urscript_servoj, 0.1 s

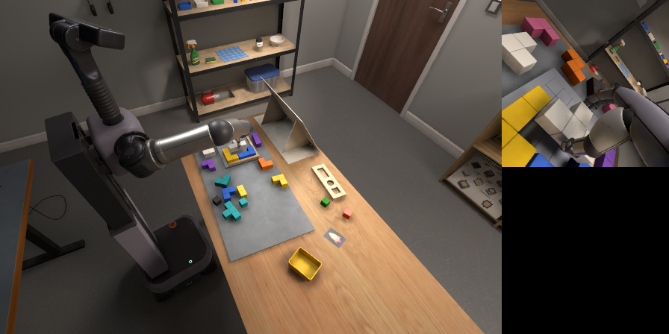R joints 108 22 40 84 -17 -28 -71, 521 0 897, 0 0 -100, 19 98 0, 54, tips 13 7 105, 20 74 105, 6 74 105, -9 36 47. Torso joints 812. Base. Camera 84 -854 1820, 34 56 -76, 85 -53 -1
servoj([1.8810, 0.3851, 0.7011, 1.4691, -0.2990, -0.4801, -1.2463])
rq_move(85)
set_thumb([0.013, 0.007, 0.105])
set_index([0.020, 0.074, 0.105])
set_middle([0.006, 0.074, 0.105])
set_ring([-0.009, 0.036, 0.047])
set_torso([0.812])
set_base([0.000, 0.000, 0.0000])

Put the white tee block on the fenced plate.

servoj([1.8249, 0.3766, 0.7090, 1.4378, -0.3038, -0.4610, -1.2710])
rq_move(132)
set_thumb([0.014, 0.035, 0.100])
set_index([0.019, 0.060, 0.105])
set_middle([0.005, 0.058, 0.102])
set_ring([-0.008, 0.036, 0.048])
set_base([0.000, 0.000, -0.0005])
